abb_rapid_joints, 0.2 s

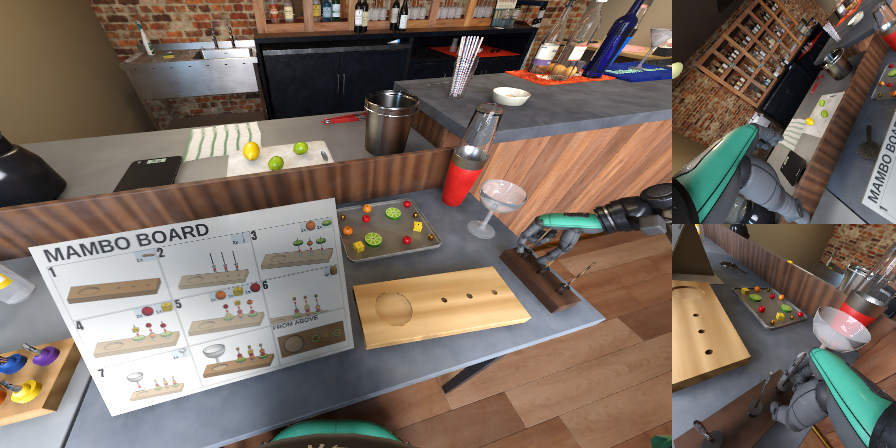R joints 39 49 -6 48 84 -94 -64, 471 -477 49, -19 25 -95, 71 70 4, 16, tips 15 25 124, 15 69 125, 6 43 75, -9 40 66, -22 39 60. L joints 84 121 -39 123 115 -67 -7, 320 422 454, 35 10 -93, -91 28 -31, 96, tips 15 12 123, 21 -106 124, 4 -106 125, -13 -107 122, -28 -104 102. Torso joints 332. Base. Head 0 42. Camera 103 0 512, 71 0 -70, 0 -100 0
T_ROB_R: MoveAbsJ [38.6,49.1,-5.6,48.2,84.5,-93.7,-63.7], vmax, fine, tool0;
T_ROB_R: g_MoveTo 15.9;
T_ROB_R: Set_thumb [15.0,25.1,124.0];
T_ROB_R: Set_index [15.4,68.6,125.1];
T_ROB_R: Set_middle [6.3,43.4,74.6];
T_ROB_R: Set_ring [-9.5,40.0,66.1];
T_ROB_R: Set_little [-21.5,39.4,59.7];
T_ROB_L: MoveAbsJ [83.5,121.2,-38.8,122.6,114.9,-66.6,-6.9], vmax, fine, tool0;
T_ROB_L: g_MoveTo 96.0;
T_ROB_L: Set_thumb [15.1,12.0,123.1];
T_ROB_L: Set_index [21.1,-105.7,124.2];
T_ROB_L: Set_middle [4.0,-106.2,125.3];
T_ROB_L: Set_ring [-12.5,-106.9,121.5];
T_ROB_L: Set_little [-28.1,-104.4,102.2];
Set_torso [332.2];
Set_base [0.0,0.0,0.0];
Set_head [0.0,41.9];

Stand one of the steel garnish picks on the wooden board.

T_ROB_R: MoveAbsJ [38.7,49.0,-5.7,47.9,84.4,-93.6,-64.0], vmax, fine, tool0;
T_ROB_R: g_MoveTo 15.5;
T_ROB_R: Set_thumb [15.2,24.9,124.0];
T_ROB_R: Set_index [15.4,68.8,125.1];
T_ROB_R: Set_middle [6.9,43.5,74.3];
T_ROB_R: Set_ring [-9.8,39.8,66.3];
T_ROB_R: Set_little [-21.4,39.5,59.7];
Set_base [0.1,0.2,0.0];
Set_head [-0.2,41.8];
